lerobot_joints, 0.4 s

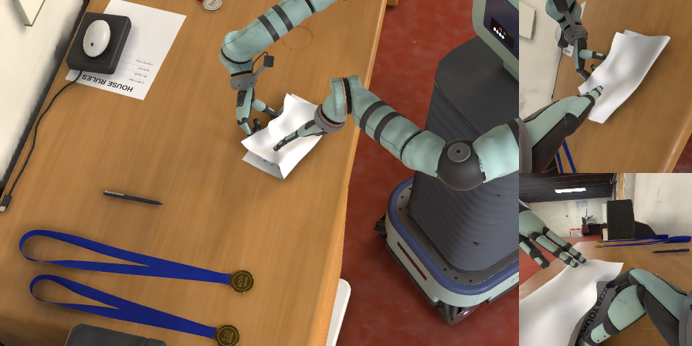R joints 34 44 -22 57 133 -77 -8, 519 -277 762, -31 67 -67, 91 42 0, 58, tips 14 -9 104, 13 87 105, 5 37 63. L joints 86 5 -84 71 72 -81 52, 483 -131 817, 15 42 -89, -56 78 27, 26, tips 47 -87 63, 23 -122 80, 4 -129 86. Torso joints 230. Camera 953 576 2253, -21 -45 -87, -85 52 -6
{"right_j1.pos": 34.0, "right_j2.pos": 44.2, "right_j3.pos": -22.3, "right_j4.pos": 57.2, "right_j5.pos": 133.4, "right_j6.pos": -76.8, "right_j7.pos": -7.7, "right_grip.pos": 72, "right_thumb_x.pos": 13.6, "right_thumb_y.pos": -9.0, "right_thumb_z.pos": 103.5, "right_index_x.pos": 13.0, "right_index_y.pos": 86.8, "right_index_z.pos": 104.6, "right_middle_x.pos": 5.2, "right_middle_y.pos": 36.7, "right_middle_z.pos": 62.9, "left_j1.pos": 86.0, "left_j2.pos": 5.0, "left_j3.pos": -83.5, "left_j4.pos": 71.1, "left_j5.pos": 72.2, "left_j6.pos": -81.3, "left_j7.pos": 52.1, "left_grip.pos": 32, "left_thumb_x.pos": 47.1, "left_thumb_y.pos": -87.0, "left_thumb_z.pos": 62.8, "left_index_x.pos": 23.0, "left_index_y.pos": -121.9, "left_index_z.pos": 80.0, "left_middle_x.pos": 3.9, "left_middle_y.pos": -128.7, "left_middle_z.pos": 86.0, "t1.pos": 229.6}

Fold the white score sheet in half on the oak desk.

{"right_j1.pos": 34.0, "right_j2.pos": 44.1, "right_j3.pos": -22.3, "right_j4.pos": 57.0, "right_j5.pos": 133.5, "right_j6.pos": -76.9, "right_j7.pos": -7.9, "right_grip.pos": 70, "right_thumb_x.pos": 10.6, "right_thumb_y.pos": -6.9, "right_thumb_z.pos": 103.5, "right_index_x.pos": 12.8, "right_index_y.pos": 86.5, "right_index_z.pos": 104.9, "right_middle_x.pos": 5.2, "right_middle_y.pos": 37.4, "right_middle_z.pos": 62.4, "left_j1.pos": 84.2, "left_j2.pos": 4.1, "left_j3.pos": -85.5, "left_j4.pos": 69.7, "left_j5.pos": 71.6, "left_j6.pos": -82.4, "left_j7.pos": 53.3, "left_grip.pos": 31, "left_thumb_x.pos": 47.0, "left_thumb_y.pos": -87.2, "left_thumb_z.pos": 62.4, "left_index_x.pos": 22.3, "left_index_y.pos": -121.5, "left_index_z.pos": 80.4, "left_middle_x.pos": 3.8, "left_middle_y.pos": -128.2, "left_middle_z.pos": 85.5, "t1.pos": 229.5}
